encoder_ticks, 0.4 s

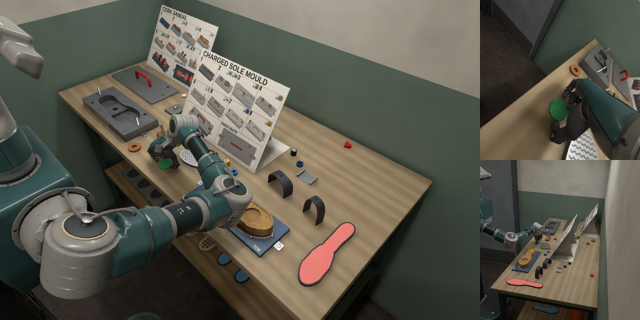R joints 63 1 -80 77 82 -61 -36, 441 247 2, 1 0 -100, -24 97 0, 35, tips 15 12 111, 15 82 112, 6 43 74, -10 40 66, -21 39 59. Torso joints 685. Base. Camera 46 -519 772, 52 52 -68, 70 -71 -1
2769,2059,1134,2922,2982,1356,1640,35,15,12,111,15,82,112,6,43,74,-10,40,66,-21,39,59,685,0,0,2048

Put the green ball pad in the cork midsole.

2764,2057,1131,2915,2981,1358,1634,11,16,21,109,16,73,110,6,43,69,-10,40,61,-20,40,56,685,0,0,2048
